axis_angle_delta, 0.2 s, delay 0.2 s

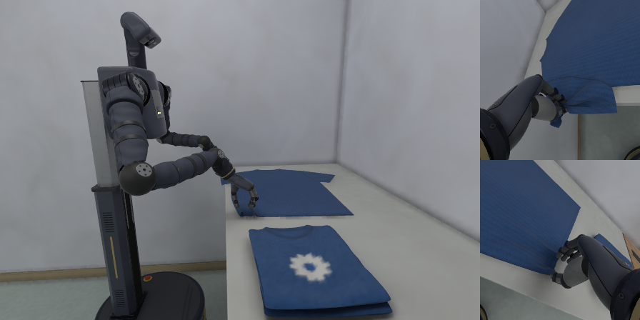R 465 -181 49, 0 0 -100, 100 1 0, 32, tips 15 23 124, 21 70 125, 4 70 125, -12 71 121, -28 73 110. L 377 315 33, 0 0 -100, -88 -48 0, 0, tips 15 -36 125, 22 -51 126, 6 -52 126, -12 -47 122, -27 -49 110. Base. Camera 408 -1102 447, 5 97 -23, 100 -5 -2

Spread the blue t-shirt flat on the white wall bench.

right position: -1.0 0.4 -1.1; rotation: 0.32 -0.92 -0.22 0.1; gripper: 3.2; thumb: 0.0 0.0 0.0; index: 0.1 0.0 0.0; middle: 0.0 0.0 0.0; ring: 0.0 0.0 0.0; little: 0.0 0.0 0.0
left position: 0.0 0.0 0.0; thumb: 0.5 -4.1 -2.2; index: -0.3 2.2 -1.1; middle: -0.1 1.1 -0.6; ring: 0.0 0.0 0.0; little: 0.0 0.0 0.0
base: 0.0 0.0 0.0
